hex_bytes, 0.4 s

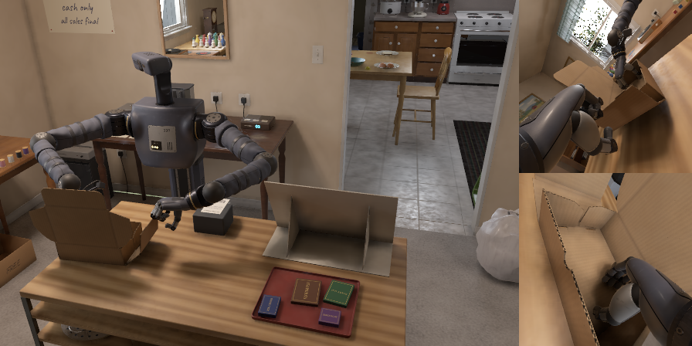R -627 928 1392, 0 100 0, 50 0 -87, 47, tips 14 14 124, 20 76 125, 4 76 125, -13 77 121, -28 80 110. L -359 825 1334, -52 83 -20, 86 51 -7, 7, tips 16 -21 106, 21 -42 64, 7 -44 74, -10 -40 66, -21 -39 60. Base. Camera 945, -1 43 90, 100 3 0

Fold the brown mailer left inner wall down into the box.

800800800800800800AA78008008008008008008008008008008008008008008007DB9B27AE940830854EF2800800800800800800800800800800800800800800800800800800
